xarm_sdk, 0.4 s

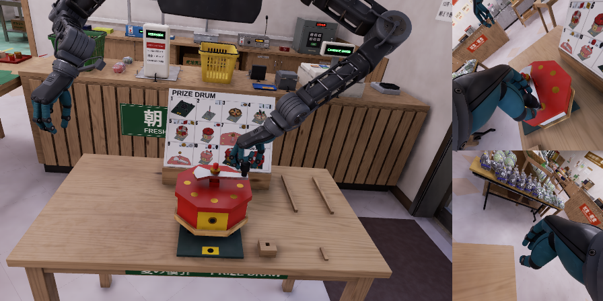R 386 -341 1142, 0 0 -100, 92 -38 0, 22, tips 15 29 124, 24 66 126, 7 65 125, -10 41 66. L 283 179 1036, 0 1 -100, -13 99 1, 36, tips 15 -22 124, 24 -72 126, 6 -72 126, -10 -40 66. Base. Camera 1110 122 1516, -88 -1 -47, -7 99 10
right.set_servo_cartesian([386.5, -341.4, 1141.9, 180.0, -0.2, 67.6])
right.set_gripper_position(194)
right.move_thumb(15.1, 28.6, 124.2)
right.move_index(23.6, 65.7, 125.7)
right.move_middle(6.7, 65.4, 125.2)
right.move_ring(-9.9, 40.5, 65.7)
left.set_servo_cartesian([283.2, 178.9, 1035.8, 179.5, -0.2, -172.3])
left.set_gripper_position(317)
left.move_thumb(14.5, -21.6, 124.1)
left.move_index(24.1, -72.4, 125.7)
left.move_middle(6.2, -72.5, 125.6)
left.move_ring(-9.7, -40.1, 65.9)
base.move(0.0, 0.0, 0.0)

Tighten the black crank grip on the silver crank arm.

right.set_servo_cartesian([386.6, -341.5, 1141.9, 180.0, -0.1, 67.6])
right.move_thumb(15.1, 28.7, 124.2)
right.move_index(23.6, 65.8, 125.7)
right.move_middle(6.7, 65.4, 125.1)
right.move_ring(-9.9, 39.7, 65.3)
left.set_servo_cartesian([281.1, 177.2, 1036.2, 179.8, 0.0, -149.5])
left.set_gripper_position(320)
left.move_thumb(14.6, -21.6, 124.1)
left.move_index(24.1, -72.3, 125.8)
left.move_middle(6.2, -72.6, 124.8)
left.move_ring(-9.7, -40.2, 65.5)
